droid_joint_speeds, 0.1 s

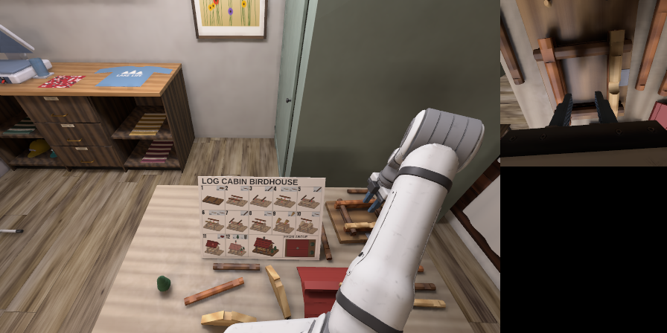R joints 38 49 87 9 49 47, 539 -345 99, 1 15 -99, -100 2 0, 36. Torso joints 615. Base. Head -4 42. Camera 7 145 793, 75 -5 -66, -6 -100 0

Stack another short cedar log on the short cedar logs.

[-0.15, 0.53, -1.05, -0.31, 0.35, 0.42, 0.67, 0.000, 0.000, 0.000, 0.00, 0.00, 0.00]
